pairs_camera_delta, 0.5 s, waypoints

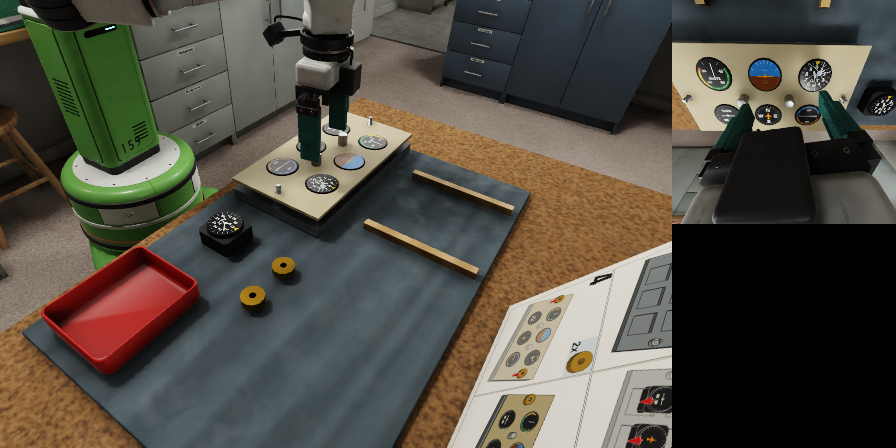R -17 -134 643, -4 76 65, -38 60 -71, 94. Camera 421, 4 -75 -66

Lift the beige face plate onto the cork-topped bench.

position x=+8 y=-18 z=+22 rotation rx=+0.0 ry=+8.4 rz=+7.6
